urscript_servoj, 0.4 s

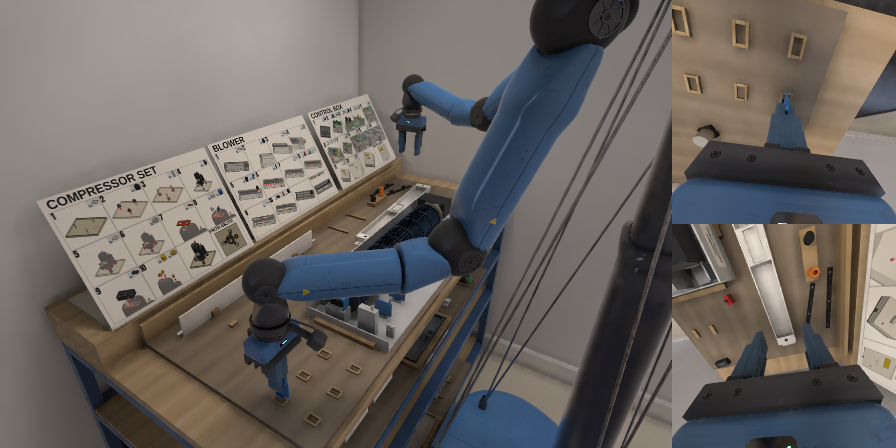R joints 24 38 65 0 -104 70, 603 -443 203, 0 0 -100, 100 -7 0, 51. L joints 44 15 77 0 -92 -44, 403 524 60, 0 0 -100, 1 100 0, 2. Torso joints 806. Base. Camera -1 909 666, 50 -73 -46, -83 -56 -2
servoj([0.4113, 0.6697, 1.1354, 0.0019, -1.8101, 1.2282]) # right
rq_move(117) # right
servoj([0.7631, 0.2556, 1.3512, 0.0010, -1.6057, -0.7684]) # left
rq_move(250) # left
set_torso([0.806])
set_base([0.000, 0.000, 0.0000])

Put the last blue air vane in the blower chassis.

servoj([0.7462, 0.1908, 1.6168, 0.0008, -1.8080, -0.7513]) # left
rq_move(255) # left
set_base([0.000, 0.000, -0.0001])
